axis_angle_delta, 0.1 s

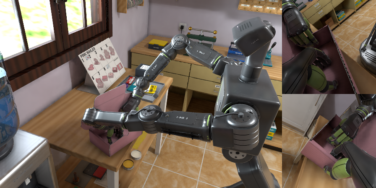R 512 -104 858, 2 3 -100, 34 94 4, 4, tips 15 38 124, 21 58 125, 4 57 124, -13 55 122, -27 55 109. L 543 39 839, -17 3 -99, 33 94 -3, 50, tips 15 -14 125, 21 -79 126, 4 -79 125, -13 -80 122, -27 -82 109. Base. Camera 208 847 1644, 22 -83 -52, -96 -29 5

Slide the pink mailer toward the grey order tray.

right position: 0.0 -0.1 0.0; rotation: -0.01 0.45 -0.89 0.1; gripper: 0.0; thumb: 0.3 2.2 -1.0; index: -0.1 -1.4 -0.6; middle: 0.0 -0.5 -0.2; ring: 0.1 -0.5 -0.2; little: 0.0 -0.1 0.0
left position: 0.0 -0.1 0.0; rotation: 0.94 0.27 0.22 0.1; gripper: 5.0; thumb: 0.1 0.0 0.0; index: 0.0 0.0 0.0; middle: 0.0 0.0 0.0; ring: 0.0 0.0 0.0; little: 0.0 -0.1 0.0
base: 0.2 -0.8 0.0
